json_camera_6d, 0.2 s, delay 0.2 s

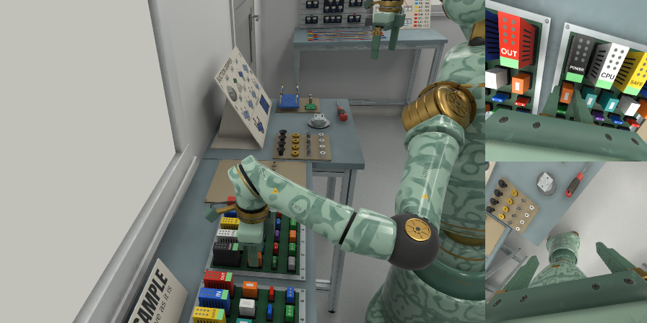R 457 -360 1125, 6 85 53, 70 -41 58, 110. L 26 209 773, 5 84 53, 14 -54 83, 25. Base. Camera 621, -6 -85 -53
{"right": {"position": [0.457, -0.360, 1.125], "rotation": [-0.708, -0.340, 0.619, 0.704, -0.410, 0.580], "gripper": 0.110}, "left": {"position": [0.026, 0.209, 0.773], "rotation": [-0.989, -0.033, 0.147, 0.142, -0.536, 0.832], "gripper": 0.025}, "base": [0.000, 0.000, 0.000]}

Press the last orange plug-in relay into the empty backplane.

{"right": {"position": [0.457, -0.360, 1.125], "rotation": [-0.708, -0.340, 0.619, 0.704, -0.409, 0.580], "gripper": 0.110}, "left": {"position": [0.026, 0.161, 0.744], "rotation": [-0.989, -0.035, 0.147, 0.143, -0.535, 0.833], "gripper": 0.065}, "base": [0.000, 0.000, 0.000]}
